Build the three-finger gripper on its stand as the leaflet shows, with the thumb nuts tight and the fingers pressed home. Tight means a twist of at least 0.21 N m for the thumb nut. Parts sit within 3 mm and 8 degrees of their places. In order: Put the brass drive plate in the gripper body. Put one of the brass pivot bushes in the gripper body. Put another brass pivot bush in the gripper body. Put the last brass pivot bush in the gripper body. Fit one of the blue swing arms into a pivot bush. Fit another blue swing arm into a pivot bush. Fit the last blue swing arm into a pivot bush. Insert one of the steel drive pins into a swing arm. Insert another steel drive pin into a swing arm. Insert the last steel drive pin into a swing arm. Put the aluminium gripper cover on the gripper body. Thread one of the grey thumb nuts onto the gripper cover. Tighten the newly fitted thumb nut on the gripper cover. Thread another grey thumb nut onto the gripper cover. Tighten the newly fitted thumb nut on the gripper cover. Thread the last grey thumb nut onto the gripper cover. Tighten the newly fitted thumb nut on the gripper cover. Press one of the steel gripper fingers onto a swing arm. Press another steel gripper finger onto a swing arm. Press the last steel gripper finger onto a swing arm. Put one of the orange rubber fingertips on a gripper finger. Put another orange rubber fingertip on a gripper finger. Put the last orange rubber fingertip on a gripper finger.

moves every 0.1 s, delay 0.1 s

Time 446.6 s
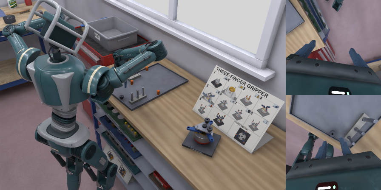C537 R462734581500600501599500489040e513649534 L375693620500600500400500505110e302659617

R499523500
R500519499
R502515499
R502509500
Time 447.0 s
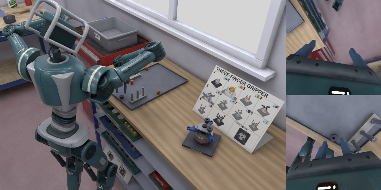C537 R462744581500600501599500489040e512653539 L375694620500600500400500505110e302659617

R501505499
hold
R500500500
hold
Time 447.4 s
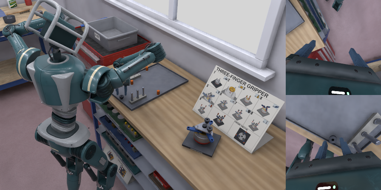C537 R462747581500600501599500489040e512655540 L375694620500600500400500505110e302659617

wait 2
R499500501501500501500
R499500502
R499500501
hold
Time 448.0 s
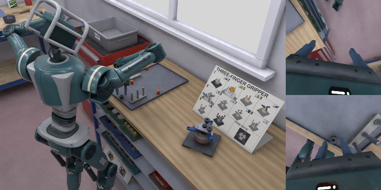C537 R462747581499600502599501489040e512655540 L375694620500600500400500505110e302659617

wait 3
L500501500
R500504500e499502500 L500505500e500505500
R500511500e499508500 L500511500e500512500
R500514501e499513500 L500514500e500515500
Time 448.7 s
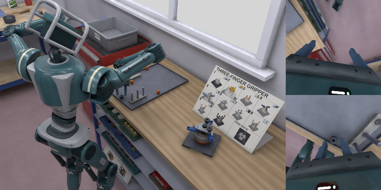C537 R462749581499600502599501489040e512655540 L375695620500600500400500505110e302660617

R500510500 L500510500
R500504500
hold
hold
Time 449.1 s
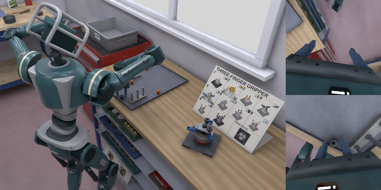C537 R462752581499600502599501489040e511659540 L375699620500600500400500505110e302664617

hold
R500500500500500500479
hold
hold
hold
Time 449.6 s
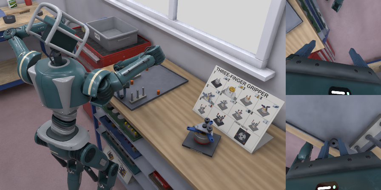C537 R462752581499600502599501489028e511659540 L375699620500600500400500505110e302664617

hold
hold
hold
R500500500501500500490
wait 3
